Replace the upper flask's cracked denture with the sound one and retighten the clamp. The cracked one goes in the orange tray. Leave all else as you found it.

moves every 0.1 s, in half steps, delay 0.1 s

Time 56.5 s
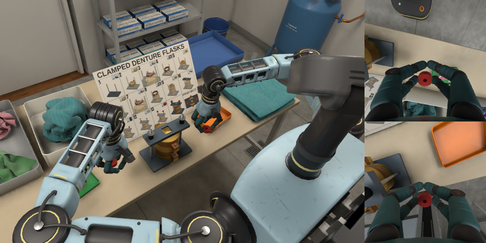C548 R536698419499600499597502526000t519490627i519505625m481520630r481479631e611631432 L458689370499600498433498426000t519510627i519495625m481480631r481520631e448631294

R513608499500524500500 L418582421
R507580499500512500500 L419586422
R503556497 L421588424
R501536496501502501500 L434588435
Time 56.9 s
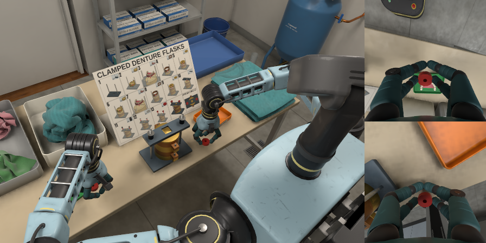C548 R537716419499600498599501512000t519490627i519505625m481520630r481479631e611639431 L444704356499600498433498426000t519510627i519495625m481480631r481520631e449634281

R500522497 L451582450
R501512499 L474568470
L489552486
L500536494
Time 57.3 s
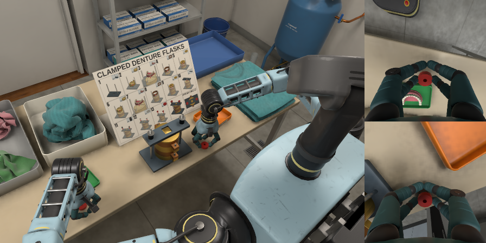C548 R536720418499600499599501511000t519490627i519505625m481520630r481479631e610641431 L436718348499600497433497426000t519510627i519495625m481480631r481520631e450637276

L504522496e498500507
hold
L504504499
R501498499 L503500500
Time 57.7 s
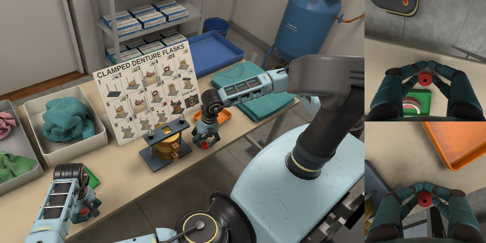C548 R537720418499600499599502511000t519490627i519505625m481520630r481479631e610641431 L436722348498600498433497426000t519510627i519495625m481480631r481520631e450638276

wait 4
L503498500
hold
hold
Lr500482493
Rt500495502i500505502m500489496r500512496 Lt500509503i500490504m500507498r500492498
R501500499503500500500t500486504i500517505m500501500r500500499 L501498499501500501500t500530506i500467508m500484502r500516502
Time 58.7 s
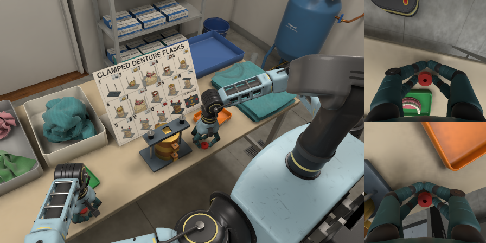C548 R536720418499600499599502511000t519490627i519505625m481520630r481479631e610641431 L436722348498600498433497426000t519511627i519495625m481479631r481520631e450638277

R501498499t500479504i500526506m500511501r500490501 L501496499t500541504i500451506m500466501r500535501
R503484500500500500500t500482503i500523504m500513501r500488501 L501482499500500500500t500537500i500456502m500462499r500538499
R504466499497504500500t500490501m500512501r500489501 L504464501499502499500m500474498r500526498
R506430500497524500500m500506500r500495500e513466504 L515442516499510499500m500488498
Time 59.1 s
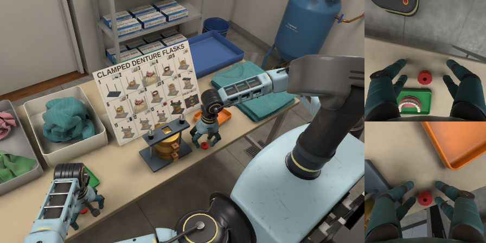C548 R536719418499600500599501511043t519469631i519529631m481530631r481470631e610641431 L436720348498600498433497426087t519553632i519450633m481449632r481551632e450638276

R507398499500548500500m500502500 L532424533500520500500
R507380499500580500500 L553418555500536500500t500501500m500499500r500501500
R509376497500604500500m500499500 L568422568500550500500
R508372500499620499500 L579428576500564500500
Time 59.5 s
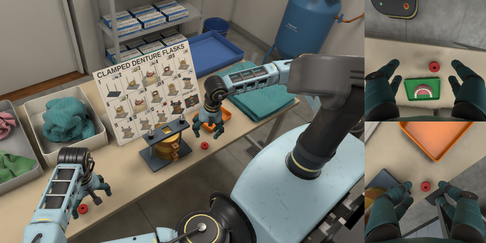C548 R536702419498600500598502480049t519467631i519533631m481534631r481467631e613635432 L442708354498600498424497436100t519558631i519442631m481442631r481558631e449635278

R508370503499622499500 L585432579500574500500
R508378503499602499500 L591436582499582499500
R508392500499578499500 L595438583499588499500
R507420499499548499500e500464497 L598444589500592500500e508482603
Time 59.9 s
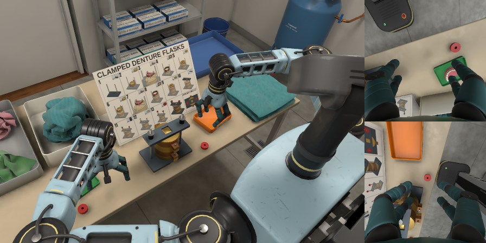C548 R535681421498600501566502425049t519467631i519533631m481533631r481467631e616627432 L456697368497600498403497474100t519558631i519442631m481442631r481558631e448634289

R506446500 L596448591500594500500e514478609
R504472499 L598454589500594500500
L598456586501592499500
R501496499500502500500 L598456586501588499500
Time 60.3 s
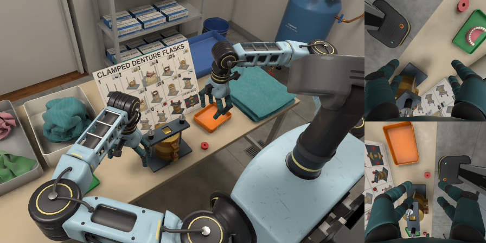C548 R536673422498600501553502416049t519467631i519533631m481533631r481467631e616623431 L472688384497600499404497529100t519558631i519442631m481442631r481558631e450630308

L595454586501582499500
R501498499 L593454591503572500500
L592454589503562500500
L581458580503546500500
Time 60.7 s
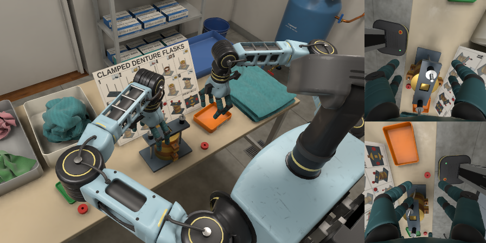C548 R536672422498600501553502415049t519467631i519533631m481533631r481467631e616622431 L489681399498600501428498569100t519558631i519442631m481442631r481558631e457628326

L568466565503530500500
L547476546503516500500
L529484530
L514490514
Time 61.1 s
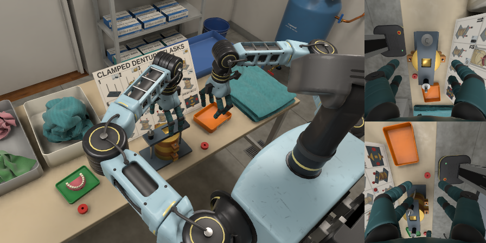C548 R536672422498600501553502415049t519467631i519533631m481533631r481467631e616622431 L500675410498600501442498581100t519558631i519442631m481442631r481558631e467625339

hold
hold
hold
hold
hold
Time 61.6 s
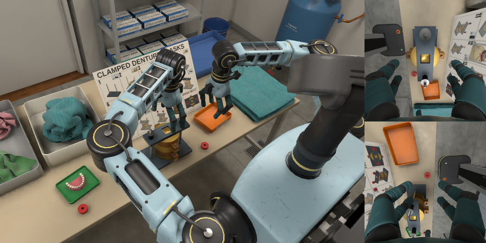C548 R536672422498600501553502415049t519467631i519533631m481533631r481467631e616622431 L501675411498600502442497581100t519558631i519442631m481442631r481558631e469624341

L497500497
R499498496 L496500496
hold
hold
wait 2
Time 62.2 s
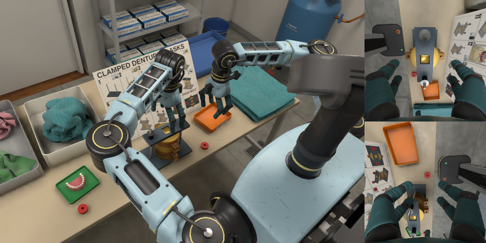C548 R536672422498600501553502415049t519467631i519533631m481533631r481467631e616622431 L500675411498600502442497581100t519558631i519442631m481442631r481558631e469624341

L501514496
L499532496
L497560497
L497578497
L497584497500500500500
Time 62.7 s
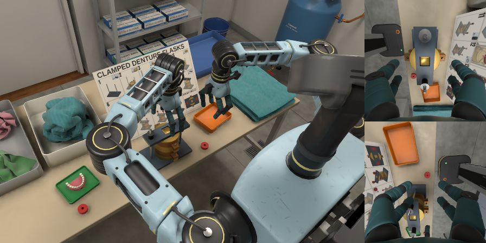C548 R536672422498600501553502415049t519467631i519533631m481533631r481467631e616622431 L500680411498600502442497581100t519558631i519442631m481442631r481558631e468627341

L499574496
L500556494
L503542494
L501526496
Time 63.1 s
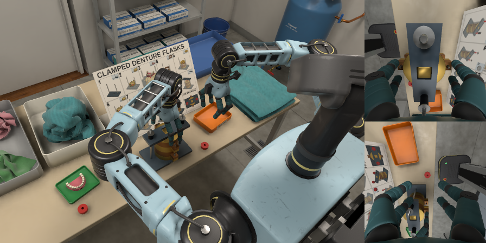C548 R536672422498600501553502415049t519467631i519533631m481533631r481467631e616622431 L500693411498600502442497581100t519558631i519442631m481442631r481558631e468633341

L503518497
hold
hold
L500500497
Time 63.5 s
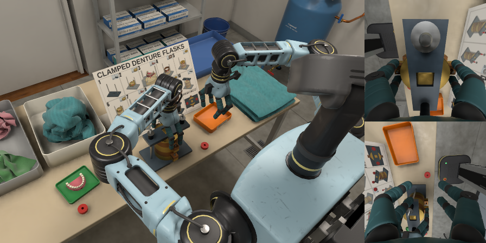C548 R536672422498600501553502415049t519467631i519533631m481533631r481467631e616622431 L500697411498600502442497581100t519558631i519442631m481442631r481558631e469634341

hold
hold
Lt500488500i500512500m500512500r500488500
L499498496
L499498496501500499500t500488500i500512500m500512500r500488500
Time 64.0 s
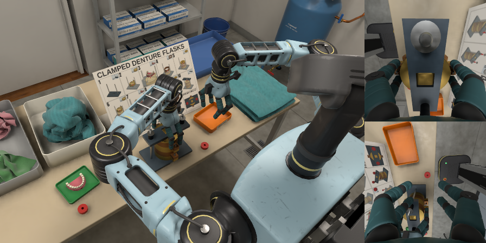C548 R536672422498600501553502415049t519467631i519533631m481533631r481467631e616622431 L500697411498600502442497581089t519552631i519447631m481447631r481553631e468634341

L499498496t500499500i500504500m500509500r500496500
Lt500490501i500515501m500515501r500485501
L499496496t500478499i500532498m500532498r500468498
L499494499t500469496i500545492m500544492r500455492
L499490499499500501500r500455491
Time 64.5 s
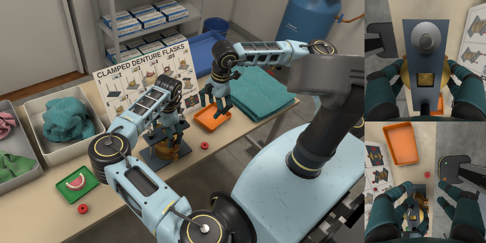C548 R536672422498600501553502415049t519467631i519533631m481533631r481467631e616622431 L500697411498600502442497581079t519548631i519453631m481452631r481548631e468635340

L501482499m500544491
L501470499i500544491
L503454497
L503436497
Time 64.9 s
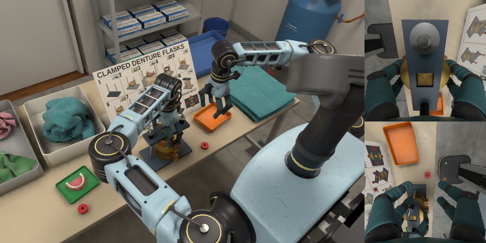C548 R535673422498600501553501415049t519467631i519533631m481533631r481467631e616622431 L500696411498600501442498581078t519546631i519453631m481452631r481547632e468634340

L501418496
L499400493
L499376493
L496364493500498500500
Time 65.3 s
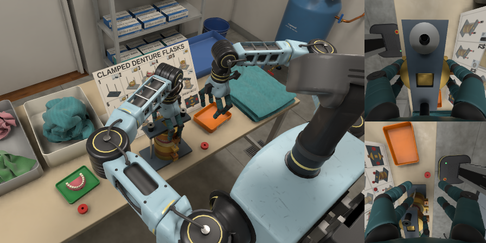C548 R536672422498600501553501415049t519467631i519533631m481533631r481467631e616622431 L500685411498600502442497581077t519546631i519453631m481452631r481547632e468629340

L493362487500496500500
R501496496 L489368480500496500500
R496482493 L481376471500496500500
R485468490 L468386464500496500500e491444473
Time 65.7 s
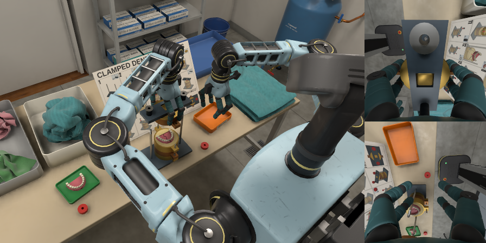C548 R536672422498600501553501415049t519467631i519533631m481533631r481467631e616622431 L499664410498600502441497581077t519546631i519453631m481452631r481547632e468619340

R455466482 L455406454500494500500e481446460
R423472475 L443432447500494500500e471460450
R396488467 L433472440500494500500e458488440
R383500460 L426510435500494500500e451510436
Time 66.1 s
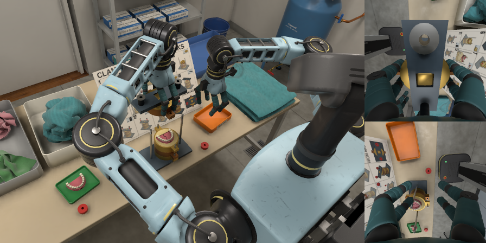C548 R529668420498600501553501415049t519467631i519533631m481533631r481467631e609620431 L492648403497600502439497579077t520546631i519453631m481452631r481547632e465611333

R378514457 L427546434499494499500e447528428
R379522459 L433570437499494499500e452538430
R394524463 L440586438500492500500e456546429
R414520469 L447596443500492500500e464546434
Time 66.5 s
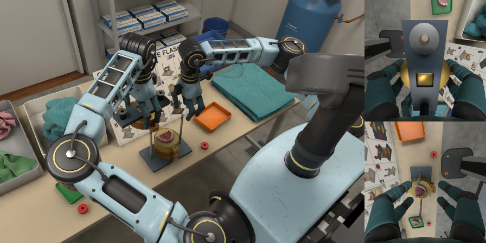C548 R509669414500600500553500415049t519467631i519533631m481533631r481467631e588619428 L480655393498600502436497577077t520546631i519453631m481452631r481547632e456615321

R441514476 L454600450499492501500e473544443
R463508485 L461602460499494501500
R483504494 L468604467500494500500
L475608471500494500500
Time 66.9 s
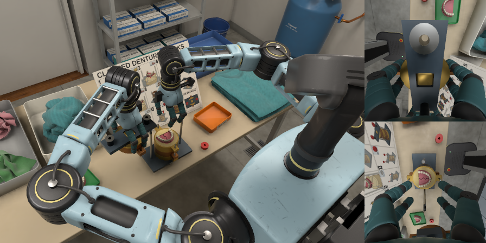C548 R496672410499600501553501415049t519467631i519533631m481533631r481467631e576621422 L470673385498600502432497574077t520546631i519453631m481452631r481547632e451623310

R501500499 L482612479500494500500
L486614486500494500500
L487610490
L487604493500496500500
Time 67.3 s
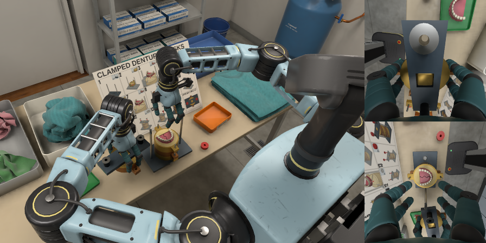C548 R495672410499600501553501415049t519467631i519533631m481533631r481467631e575621422 L466694381498600502430497571076t520545631i519453631m481452631r481547632e449631306

L493592493
L500580494
L504560496
L503542497
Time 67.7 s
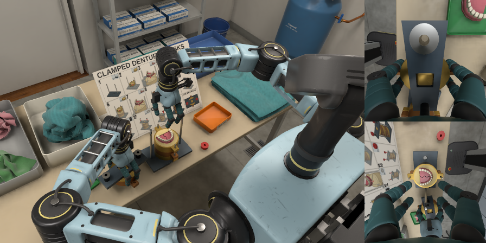C548 R495672410498600501553501415049t519467631i519533631m481533631r481467631e575621422 L464713380498600501429498570076t520545631i519453632m481452631r481547632e450638306

L503524497
L503512497
hold
hold
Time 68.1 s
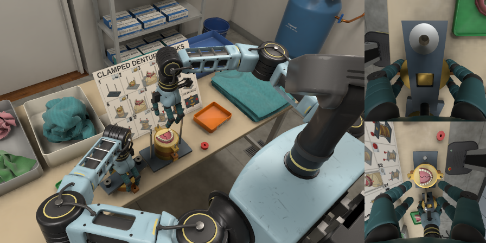C548 R495672410498600501553501415049t519467631i519533631m481533631r481467631e575621422 L464720379498600501429498570076t520545631i519453632m481452631r481547632e450641306

hold
R504498499
hold
R507498499
R508496500
hold
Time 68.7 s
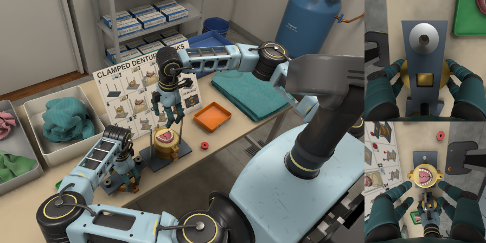C548 R495672410498600501553501415049t519467631i519533631m481533631r481467631e575621422 L464720379498600502429498570076t520545631i519453631m481452631r481547632e450641306

hold
hold
L504490499
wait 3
R503514497 L503492500t499475497i500540493m500540493r500460493
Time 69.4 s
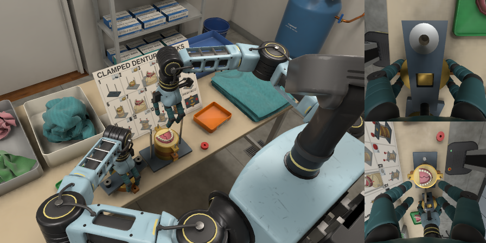C548 R495672410498600501553501415049t519467631i519533631m481533631r481467631e576621422 L464720379498600502429498570076t520545631i519453632m481452631r481547632e450641306

R500534497 L503500503t499489500i500518500m500519500r500481500
R501564499 Lt500501500i500499500m500499500r500501500
R503586500 Lt500503500i500498500m500498500r500503500
R504596501 L504490501t500504500i500496500m500496500r500505500
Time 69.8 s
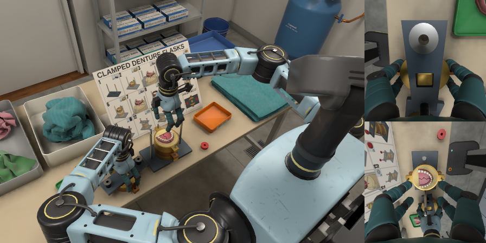C548 R495679410499600501553501415049t519467631i519533631m481533631r481467631e575623422 L464720380498600502429497570080t520547631i519451631m481450631r481548632e450641307

R504590501 L503476500t499513500i500490500m500490500r500511500
R503572500 L501454499t499512500i500489500m500489500r500509500
R504552496 L497434497t499507500i500493500m500495500r500505500
R503532497 L480424494i500499500r500501499
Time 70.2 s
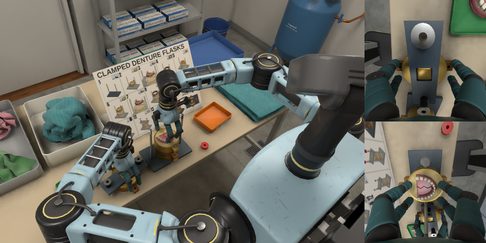C548 R495694410499600501553501415049t519467631i519533631m481533631r481467631e575630422 L464715380498600502429497570102t519559631i519441631m481440631r481558632e450640306

R501520499 L458424494m500502500
L425434492499498501500i500502500
L400446491t500499500
R503500500 L381464490
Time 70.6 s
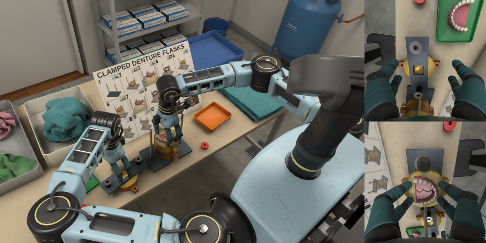C548 R495697410498600501553501415049t519467631i519533631m481533631r481467631e575632422 L455703379498600502428497570101t519559631i519442632m481442631r481558631e449636303

L374482488500498500500
L374504485
L381522484
L405538486500498503500
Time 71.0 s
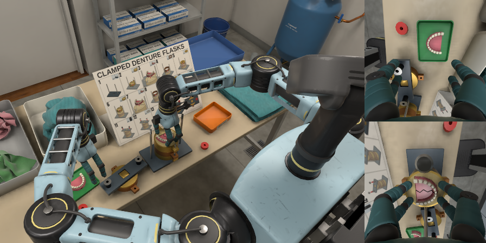C548 R495697410498600501553502415049t519467631i519533631m481533631r481467631e575632422 L434701377499600501428498569100t519558631i519442631m481442631r481558631e449634302

L435548488
L466546491
L486536494
L497522494
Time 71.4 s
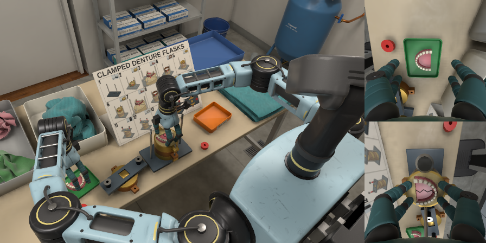C548 R495697410498600501553502415049t519467631i519533631m481533631r481467631e575632422 L423708375499600501427498568100t519558631i519442631m481442631r481558631e449637304

hold
hold
hold
hold
hold
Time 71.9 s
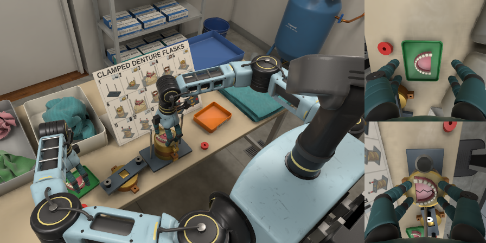C548 R495697410498600501553502415049t519467631i519533631m481533631r481467631e575632422 L422711375498600501427497568100t519558631i519442631m481442631r481558631e449638304

hold
L507496502
R501500499
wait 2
R503500500
L503498500
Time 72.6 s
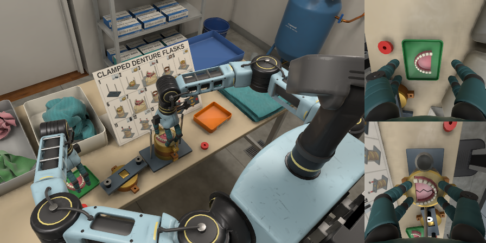C548 R495697410498600501553502415049t519467631i519533631m481533631r481467631e575632422 L423710375498600501427497568100t519558631i519442631m481442631r481558631e449638304

hold
Rt500510500i500490500m500490500r500510500 Lt500490500i500508500m500509500r500490500
R503500503t500512500i500488500m500488500r500512500 L504498499t500488500i500511500m500511500r500487500
Rt500503500i500498500m500497500r500503500 L504498499501500499500t500488500i500511499m500511499r500488500
R503500503t500505498i500492498m500492498r500508498 L503498497t500488500i500510499m500511499r500488500
Rt500509497i500485496m500485496r500513496 L503498497t500488500i500511500m500511500r500488500
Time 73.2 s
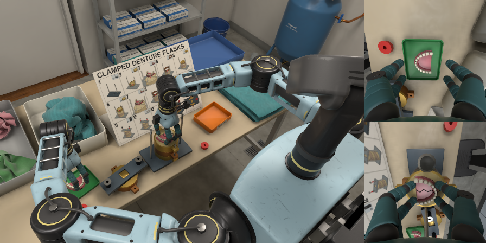C548 R495697410498600501553502415037t519474632i519527632m481527632r481474632e575632422 L423710375498600502427497568077t519545631i519452631m481453631r481546631e449638304

R504500501t500511497i500482495m500482495r500517495 L504498499t500489500i500512500m500513500r500489500
Ri500484495r500515495 Lt500495500i500506500m500506500r500495500
R503498503 L504498499t500497500i500505500m500505500r500496500
R503490503 L503498497i500502500
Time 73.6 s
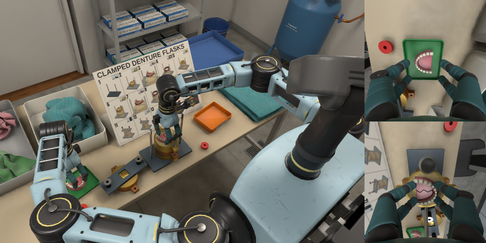C548 R495697410498600501553501415032t519476631i519524631m481525631r481476631e575632422 L423710375498600502427497568055t519534631i519463631m481464631r481536631e449638304

R501476501r500514496 Lt500495499i500508499m500508499r500492499
R501452501 L503498497t500499500i500502500m500502500r500498500
R499418501 Lt500501500i500502500
R503394503 Lr500502500
